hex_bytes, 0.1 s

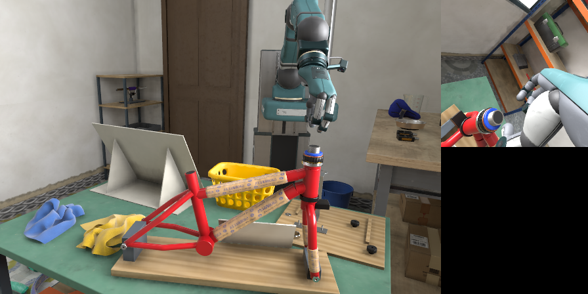R 204 138 664, -11 99 0, 0 0 -100, 29, tips 16 17 107, 16 77 108, 6 44 74. Base. Camera 1234, 0 26 97, 100 -2 0

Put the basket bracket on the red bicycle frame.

7F2801773800800800B2C800800800800800800800800800800800800
